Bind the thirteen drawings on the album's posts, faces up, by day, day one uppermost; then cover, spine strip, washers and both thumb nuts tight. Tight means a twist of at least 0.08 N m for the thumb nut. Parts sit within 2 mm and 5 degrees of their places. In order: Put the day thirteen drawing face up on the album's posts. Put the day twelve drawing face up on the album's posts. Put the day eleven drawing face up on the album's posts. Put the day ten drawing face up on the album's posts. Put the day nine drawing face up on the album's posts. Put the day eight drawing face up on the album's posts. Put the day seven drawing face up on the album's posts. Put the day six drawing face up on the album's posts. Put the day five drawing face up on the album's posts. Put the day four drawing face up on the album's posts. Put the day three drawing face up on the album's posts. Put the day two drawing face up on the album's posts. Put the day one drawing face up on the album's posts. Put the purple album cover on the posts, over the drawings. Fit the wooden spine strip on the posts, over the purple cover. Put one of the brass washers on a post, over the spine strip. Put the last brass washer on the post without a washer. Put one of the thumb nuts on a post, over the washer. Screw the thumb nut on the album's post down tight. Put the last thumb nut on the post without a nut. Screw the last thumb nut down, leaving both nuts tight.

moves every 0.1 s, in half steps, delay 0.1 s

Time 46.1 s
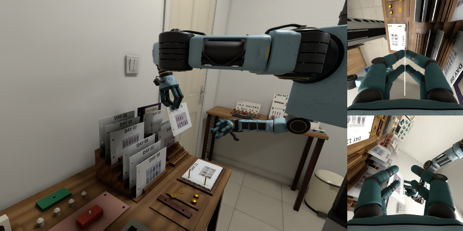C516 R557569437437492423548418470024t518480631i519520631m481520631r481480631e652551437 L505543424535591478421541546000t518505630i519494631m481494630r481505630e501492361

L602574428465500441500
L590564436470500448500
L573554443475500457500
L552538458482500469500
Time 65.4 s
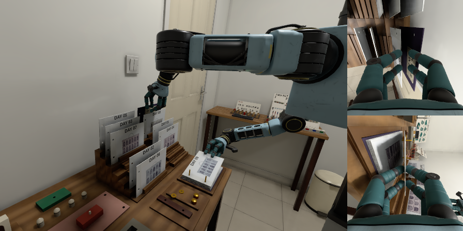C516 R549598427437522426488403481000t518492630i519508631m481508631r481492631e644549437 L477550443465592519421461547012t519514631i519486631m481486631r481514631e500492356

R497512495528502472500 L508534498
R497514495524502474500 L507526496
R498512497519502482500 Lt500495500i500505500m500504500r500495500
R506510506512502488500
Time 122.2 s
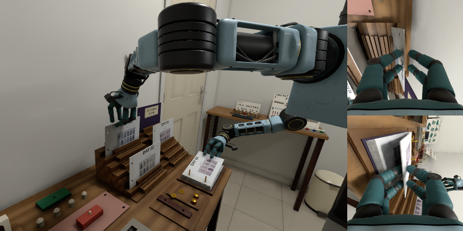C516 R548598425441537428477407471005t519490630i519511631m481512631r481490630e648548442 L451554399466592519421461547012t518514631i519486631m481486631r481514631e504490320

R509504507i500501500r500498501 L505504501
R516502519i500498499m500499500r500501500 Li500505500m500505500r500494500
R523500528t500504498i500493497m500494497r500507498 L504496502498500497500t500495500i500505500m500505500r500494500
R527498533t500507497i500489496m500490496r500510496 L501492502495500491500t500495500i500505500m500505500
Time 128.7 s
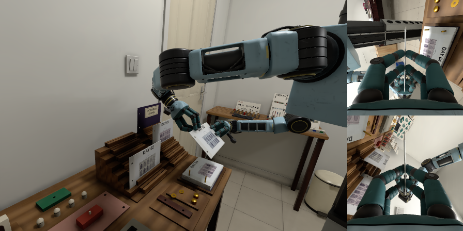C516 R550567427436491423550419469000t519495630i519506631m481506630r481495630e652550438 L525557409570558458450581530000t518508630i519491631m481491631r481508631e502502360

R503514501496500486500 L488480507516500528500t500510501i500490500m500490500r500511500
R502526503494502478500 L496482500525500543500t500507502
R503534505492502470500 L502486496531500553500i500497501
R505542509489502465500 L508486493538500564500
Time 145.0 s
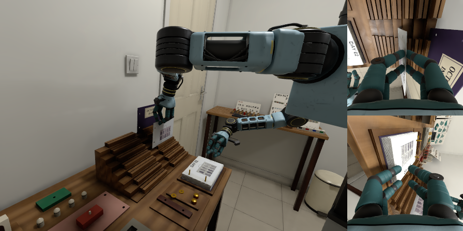C516 R554595433441542431479410463012t519486631i519514631m481514631r481486631e656546448 L489561435484598507415483550000t518505630i519494630m481494630r481505630e500491356

R518432510497490558500 L519450489488500475500t500472480
R517430509496490560500 L532466479485500474500r500462466
R514430508494492561500e499504487 L550484466481502467500
R512432509493492560500 L567498456475500457500
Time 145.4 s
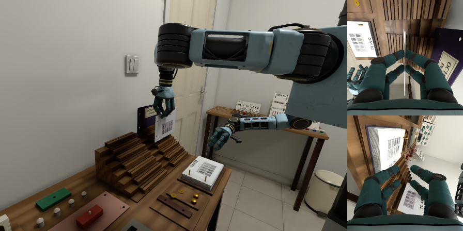C516 R556584434435523427507407464023t519480631i519519631m481519631r481481631e659548446 L492554433500600499414500551000t518504630i519494630m481494630r481505630e500488358

R510434508494492557500 L579508449470500448500
R506438506495492551500 L584516441465500444500
R505450504497494541500 L586520438463500441500
R506462503498496532500 L589522434462500439500
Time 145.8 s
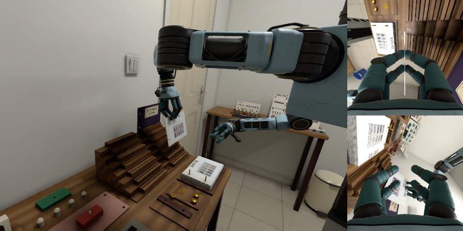C516 R557573436435501424536412468024t519480631i519520631m481520631r481480631e658548445 L503554426524596485417528549000t518504630i519494630m481494630r481505630e500490359

R506476503 L589522434463500438500
R504486500499498510500 L588522437464500440500
R503494501 L580520443467500445500
L569516452472500452500
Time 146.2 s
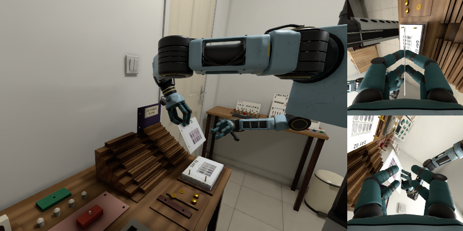C516 R557569436437492423548418469024t519480631i519520631m481520631r481480631e656549444 L517557416552579468432561540000t518504630i519494630m481494630r481505630e501496360

L553514464478500462500
L539510475485500474500
L523506484491500484500
hold
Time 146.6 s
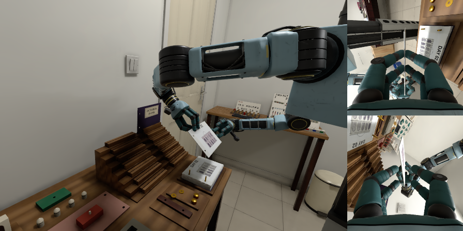C516 R557568436437491423548418470024t519480631i519520631m481520631r481480631e656548444 L526559410568561459447579531000t518504629i519494630m481494630r481505630e502501361

hold
Lt500473481i500541462
hold
hold
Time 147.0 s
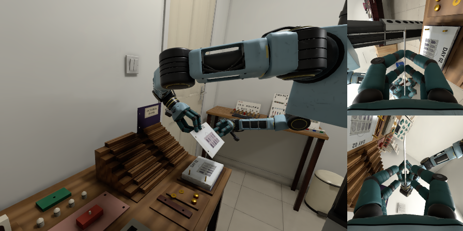C516 R557568436437491423548418470024t519480631i519520631m481520631r481480631e656548444 L527560409570558458450582529000t518504630i519494630m481494630r481505630e502502361

R499498494
R492496486
R480494474501500502500
R470494464
R467494459499500503500
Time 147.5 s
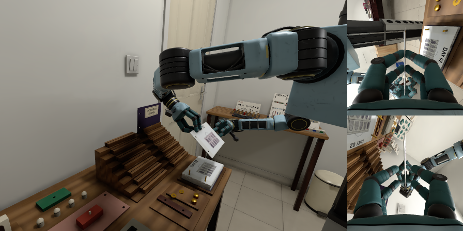C516 R555568434437491423549418470024t519480631i519520631m481520631r481480631e655549443 L527560409570558458450582529000t518504630i519494630m481494630r481505630e502502361

R468494458499500503500
R479494468
R488496479t500504500i500494500m500496500r500505500
hold
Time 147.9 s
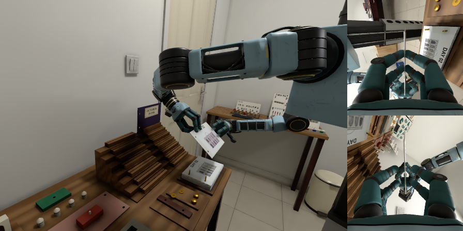C516 R551567428437490423550419470024t519480631i519520631m481520631r481480631e652549441 L527560409570558458450582529000t518504630i519494630m481494630r481505630e502502361

Rt500504500m500496500r500505500
Rt500504501i500494500m500496501r500505500
Rt500504501i500494500m500496501r500505500
Rt500505500i500494500m500495500r500505500
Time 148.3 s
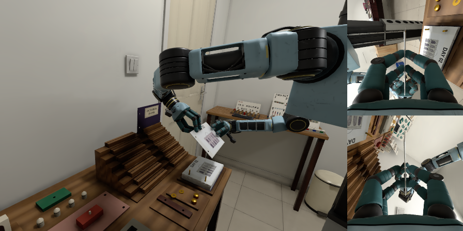C516 R550567428437490423550419470012t519485631i519513631m481516631r481486631e651549440 L527560409570558458450582529000t518504630i519494630m481494630r481505630e502502361

Rt500506500i500494500m500494500r500505500
Rt500506500i500494500m500494500r500505500
Rt500505500m500494500r500505500
Rt500505500i500499500m500494500r500505500
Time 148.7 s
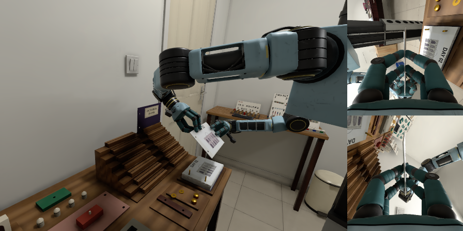C516 R550567428437490423550419470000t519491632i519507632m481510631r481491631e651549440 L527560409570558458450582529000t518504630i519494630m481494630r481505630e502502361

Rt500507497i500489495m500491496r500509496 Li500541461
Rt500519489i500471481m500474483r500526483
Rt500528480i500458464m500461467r500539467
Rt500530477i500456458m500459462r500541462
Rt500529478i500457459r500540463
hold
Rt500528479 L502496499t500479487i500535473m500533475r500469477
Ri500457460m500460464 L496492500t500493497i500514493m500513494r500488494
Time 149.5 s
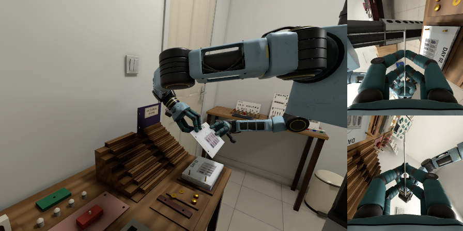C516 R550567428437490423550419470000t519495630i519506631m481506630r481495630e651549440 L527560409570558458450582529000t518504630i519494630m481494630r481505630e502502361

L487486505t500501500i500499500m500499500r500501500
R504500500 L478480510502500503500t500503500i500497500m500497500r500503500
R506504499501500497500 L473474514504500507500t500504500i500495500m500495500r500504500
R506508499499500494500 L478474513510500517500t500512500i500489500m500488500r500511500
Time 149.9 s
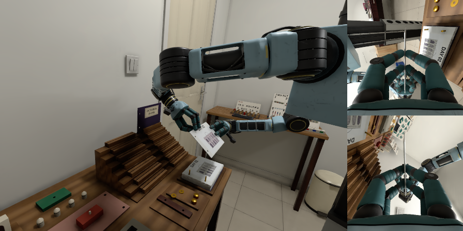C516 R550567428437490423550419470000t518495630i519505631m481506630r481495630e651549440 L525558410570558458450581530000t518508630i519491631m481491631r481508630e502501361

R504514500497500488500 L488480507516500528500i500490500m500490500
R505524501494500478500 L496484500525500543500t500508501i500493500m500493500
R506534503492502470500 L504486495533500555500
R506540503490504464500 L507484491538500564500
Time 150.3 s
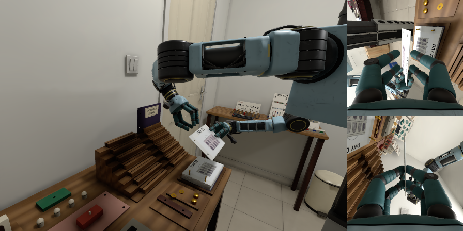C516 R550570428437493423543415471000t518495630i519505631m481506630r481495630e652549440 L522555411559572464438569537021t518518631i519482631m481482631r481518630e501498358

R506546506488504460500 L510484489540500567500t500495500i500505500m500504500r500497500
R507548508489504458500e503494517 L510486489542500568500i500505500r500497501
R508550509488504456500 L511488491543500570500t500496500r500497501
R508550509488504456500 L511490491542500568500t500497499i500504499m500503499r500497499
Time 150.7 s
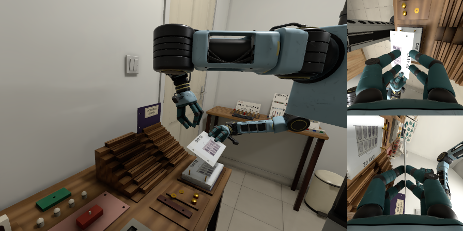C516 R551578429435503424524406476000t518495630i519505631m481506630r481495630e652549441 L522554410528594481419534547014t518515631i519485631m481484631r481516631e499492346

R508548509489504458500 L511490491540500567500t500491497i500513495m500512496r500487495e503484450
R507544508489504462500 L511492491535500559500t500501500i500500501m500501501r500499500e504488463
R506536506491504466500 L510492494531502549500t500502501i500498501
R505526504492502475500 L509494495522502533500
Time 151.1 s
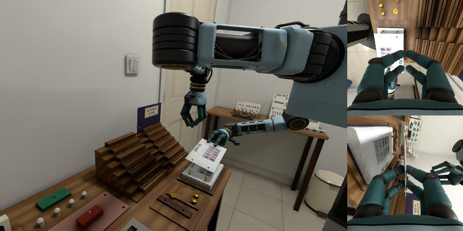C516 R551585430435512425502402482000t518495630i519505631m481506630r481495630e652548443 L523553409494600502414494550003t518511630i519491629m481490629r481510629e500489337

R503520501496502481500 L507496496515502521500t500502501m500497501
hold
L503500498503500505500
R502500499499500498500 Li500499500
